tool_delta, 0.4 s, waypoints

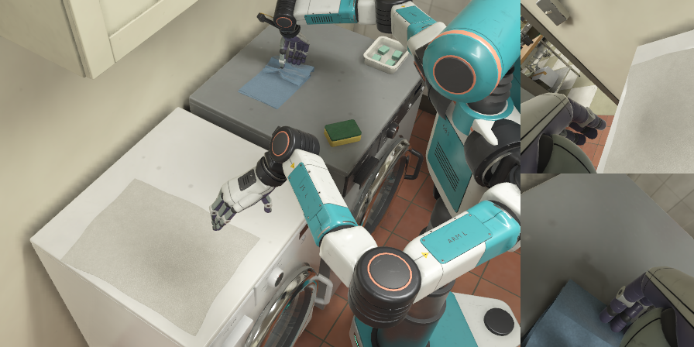R 83 1180 1489, -17 95 -26, 52 31 79, 42, tips 15 19 122, 21 76 123, 4 76 123, -13 76 120, -28 78 107. L -46 968 718, 0 100 0, 98 0 19, 93, tips 15 10 122, 21 -103 119, 4 -105 123, -13 -106 119, -28 -102 98. Camera 1207, 0 76 65, 100 0 0

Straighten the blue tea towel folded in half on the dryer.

R501500502500500500501t500500500i500500500m500500500r500499500l500500500 L500500500
